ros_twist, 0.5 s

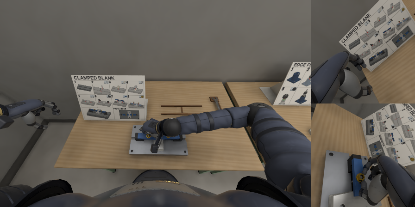R 352 30 80, -1 2 -100, 55 83 1, 5, tips 13 33 107, 21 62 108, 7 44 71, -10 41 64, -22 40 58. L 351 429 272, 0 0 -100, -98 18 0, 49, tips 15 -15 124, 24 -78 125, 6 -79 125, -10 -40 66, -21 -39 60. Base. Camera 124 -2 680, 59 -1 -80, -1 -100 0

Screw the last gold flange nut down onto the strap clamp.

right_twist: {linear: {x: 0.000, y: 0.000, z: 0.000}, angular: {x: 0.00, y: 0.00, z: 0.00}}
right_gripper: {position: 0.013}
right_thumb: {thumb_x: 0.002, thumb_y: -0.017, thumb_z: 0.003}
right_index: {index_x: -0.004, index_y: 0.020, index_z: 0.003}
right_middle: {middle_x: 0.000, middle_y: 0.000, middle_z: 0.000}
right_ring: {ring_x: 0.000, ring_y: 0.000, ring_z: 0.000}
right_little: {little_x: 0.000, little_y: 0.000, little_z: 0.000}
left_twist: {linear: {x: 0.000, y: 0.000, z: 0.000}, angular: {x: 0.00, y: 0.00, z: 0.00}}
left_gripper: {position: 0.049}
left_thumb: {thumb_x: 0.000, thumb_y: 0.000, thumb_z: 0.000}
left_index: {index_x: 0.000, index_y: 0.000, index_z: 0.000}
left_middle: {middle_x: 0.000, middle_y: 0.000, middle_z: 0.000}
left_ring: {ring_x: 0.000, ring_y: 0.000, ring_z: 0.000}
left_little: {little_x: 0.000, little_y: 0.000, little_z: 0.000}
cmd_vel: {linear: {x: 0.000, y: 0.000}, angular: {z: 0.000}}
